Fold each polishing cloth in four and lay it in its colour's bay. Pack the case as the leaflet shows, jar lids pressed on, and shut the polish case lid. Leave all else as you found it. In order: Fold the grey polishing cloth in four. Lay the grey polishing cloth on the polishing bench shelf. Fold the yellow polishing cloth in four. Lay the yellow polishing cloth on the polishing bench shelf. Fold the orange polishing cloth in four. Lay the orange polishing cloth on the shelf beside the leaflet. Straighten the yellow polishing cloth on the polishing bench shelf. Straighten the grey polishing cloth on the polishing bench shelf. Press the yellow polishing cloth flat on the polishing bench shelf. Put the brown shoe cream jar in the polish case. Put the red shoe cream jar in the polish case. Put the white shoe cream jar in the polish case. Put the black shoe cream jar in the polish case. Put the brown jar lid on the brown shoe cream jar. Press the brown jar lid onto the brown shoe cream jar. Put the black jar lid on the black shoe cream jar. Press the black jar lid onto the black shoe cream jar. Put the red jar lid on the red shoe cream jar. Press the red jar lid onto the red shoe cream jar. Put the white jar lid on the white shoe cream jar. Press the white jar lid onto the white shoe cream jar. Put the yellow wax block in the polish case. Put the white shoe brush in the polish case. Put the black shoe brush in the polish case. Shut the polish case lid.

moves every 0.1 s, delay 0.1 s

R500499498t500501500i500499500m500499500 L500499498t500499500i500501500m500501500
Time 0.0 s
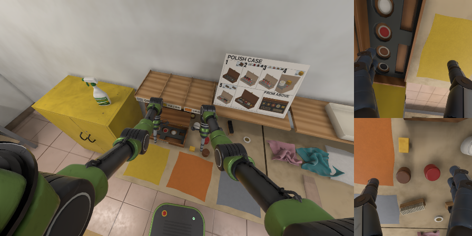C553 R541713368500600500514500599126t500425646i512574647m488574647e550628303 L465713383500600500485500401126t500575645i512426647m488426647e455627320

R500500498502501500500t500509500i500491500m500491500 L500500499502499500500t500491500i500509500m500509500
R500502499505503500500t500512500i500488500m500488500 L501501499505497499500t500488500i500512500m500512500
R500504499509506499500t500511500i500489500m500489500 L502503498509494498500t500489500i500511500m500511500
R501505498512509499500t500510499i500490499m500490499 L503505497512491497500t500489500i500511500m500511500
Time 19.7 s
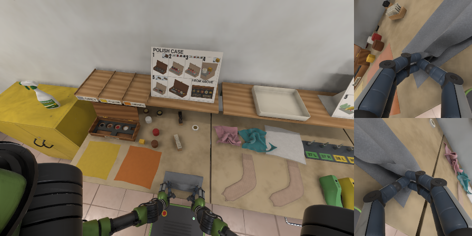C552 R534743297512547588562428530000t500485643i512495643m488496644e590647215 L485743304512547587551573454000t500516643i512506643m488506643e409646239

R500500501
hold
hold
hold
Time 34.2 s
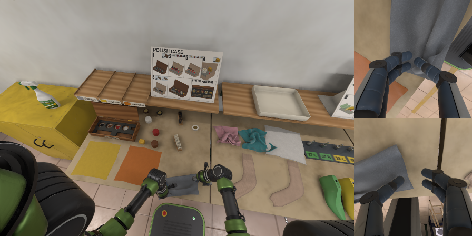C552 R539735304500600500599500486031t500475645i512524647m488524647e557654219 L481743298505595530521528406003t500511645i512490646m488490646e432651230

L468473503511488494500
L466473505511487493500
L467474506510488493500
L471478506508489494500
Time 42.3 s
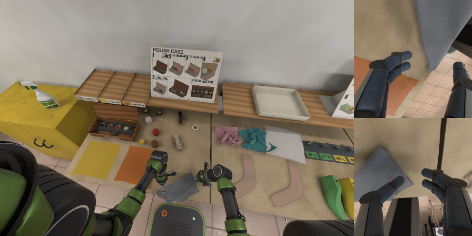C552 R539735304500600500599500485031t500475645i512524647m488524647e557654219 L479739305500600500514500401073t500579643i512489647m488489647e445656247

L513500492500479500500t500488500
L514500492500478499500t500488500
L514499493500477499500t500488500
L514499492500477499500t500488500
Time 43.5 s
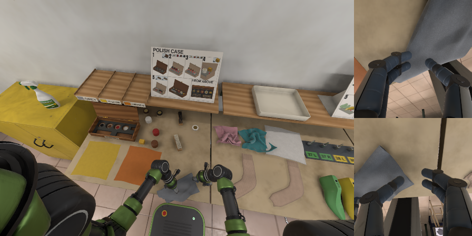C552 R539735304500600500599500485031t500475645i512524647m488524647e557654219 L491743299500600500573500431023t500530646i512489646m488489647e440655241

L502513503500500500500t500488500
L501507508500504500500t500497499i500501500m500504499
L501504513500508500500t500491496i500509497m500511496
L502504517500510500500t500484492i500517494m500518493
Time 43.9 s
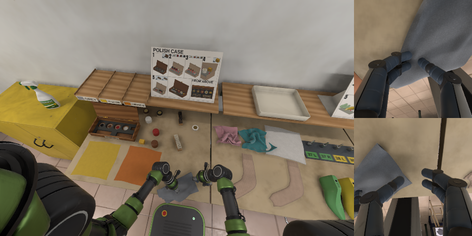C552 R539735304500600500599500485031t500475645i512524647m488524647e557654219 L492747299500600500574500433010t500518646i512490646m488490647e441655243

L503503520501512500500t500479489i500519491m500519491
L502501520500513500500t500484493i500513494m500513494
L502500520500513500500t500489495i500509496m500508496
L503500521500513500500t500492497i500507497m500505498
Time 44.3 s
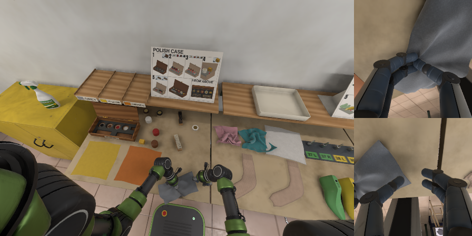C552 R539735304500600500599500485031t500475645i512524647m488524647e557654219 L493748304501600500567500425000t500509641i512499643m488503642e445656249

L504500520500513500500t500494498i500506498m500504498
L505500520500513500500t500496499i500504499m500502499
L505501519500514500500t500498500i500503500m500501500
L506501519500514500500t500499500i500501500
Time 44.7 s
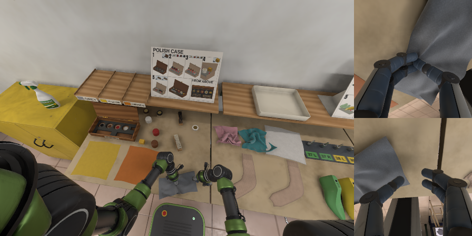C552 R539735304500600500599500485031t500475645i512524647m488524647e557654219 L494748312501600500554499416000t500509641i512500643m488503643e449656257

L507501519500514501500t500500501i500500501m500500501
L508501520500514501500t500502501i500499501m500499501
L508501520501514501500t500503502i500498502m500498502
L508501518501514500500t500504502m500497502
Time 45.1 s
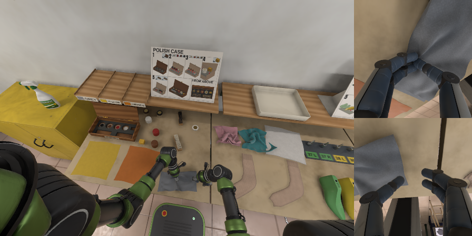C552 R539735304500600500599500485031t500475645i512524647m488524647e557654219 L496747318501600500540499408000t500510642i512500644m488502644e453655265

L507501515500512500500i500497502
L505502511500510500500
L503502507t500503502m500497502
L501502503t500503502i500497502
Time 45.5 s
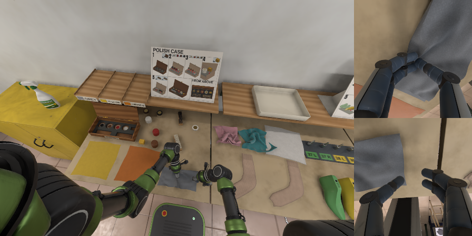C552 R539735304500600500599500485031t500475645i512524647m488524647e557654219 L498747323501600500527499404000t500512643i512500645m488501644e457654272

hold
hold
hold
R497500501t500502499i500498499m500498499 L499494499502499500500
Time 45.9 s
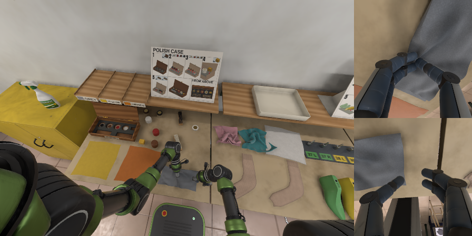C552 R539735304500600500599500485031t500475645i512524647m488524647e557654219 L499747324501600499524499403000t500513644i512499645m488501645e458654273

R494501503t500510497i500492498m500492498 L498485498503498500500
R491503505500501500500t500503499i500497499m500497499 L495475498505497499500
R489504505t500511497i500492498m500491498 L491468498507496499500
R487504505500502500500t500499501i500500501m500500501 L485467498509494498500t500497500i500492500m500490500
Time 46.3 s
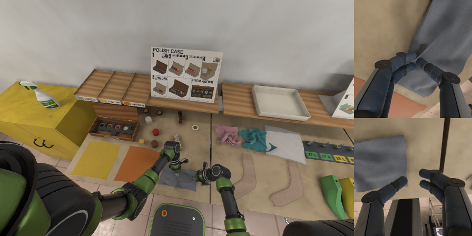C552 R537736305500600500599500485021t500481644i512519645m488519646e557654220 L498742324501600503526503403000t500515645i512497646m488499646e456654269

R486504506t500506499i500495499m500494499 L481469499511493497500
R486504506500502500500t500494503i500504502m500504502 L478474501512492497500
R486505506500502500500t500495502i500503501 L475478502514491496500
R487504506500502501500 L474480502514490496500
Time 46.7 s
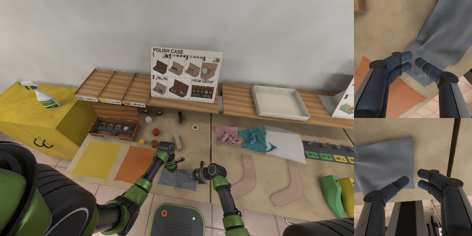C552 R533738307501600500599499483018t500483644i512518646m488517646e559655223 L492733325503599515534513407005t500512645i512490646m488490646e449656258

R487504506500502501500m500502500 L474482501514490496500
R489503504 L477485501512492497500
R491502503 L480488501510494498500
R495503502 L478491503508495498500
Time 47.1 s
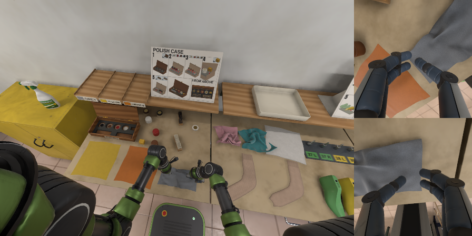C552 R529739309500600499598500481024t500479645i512520646m488520647e559655225 L484727326505595529544524413006t500512645i512489646m488489646e445656246

R497504501 L473493506506495498500
R499505500 L463494510506495497500
R499506499 L453494512507494496500
R500507499 L447493514507493496500
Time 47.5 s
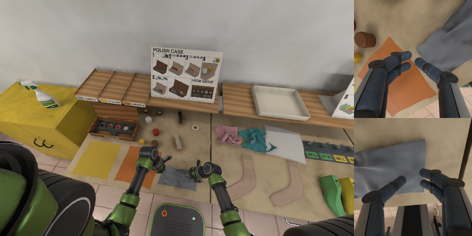C552 R528740310500600499598500481024t500479645i512520646m488520646e559655227 L475725328507593537549529418006t500512645i512489646m488489646e444655240

R500508499 L444492515507493496500
R500508499 L443492515507493496500
R500507499 L443492515507493496500
R500508499 L443493516507493497500
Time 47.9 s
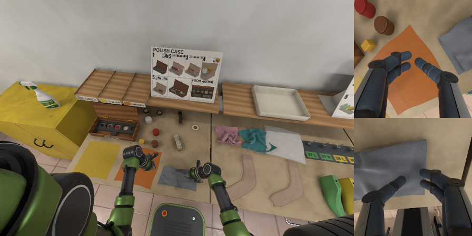C552 R528743310500600499598500481024t500479645i512520646m488520646e559655228 L459723333508590543556532423006t500512645i512489646m488489646e449654237

R500508499 L443493517507493497500
R500508500 L443493517507493496500
R500507500 L445493516507493496500
R500506500 L453494513506494497500
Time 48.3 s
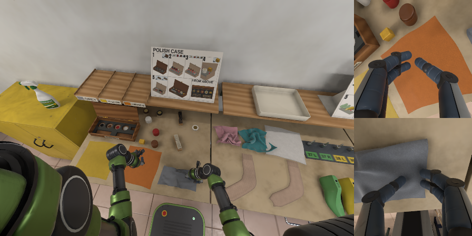C552 R528746310500600499598500481024t500479645i512520646m488520646e559655229 L439720339509585552564535431006t500512645i512489646m488489646e452655242

R500504500 L463495509505495498500
L477496505
R501502499
hold
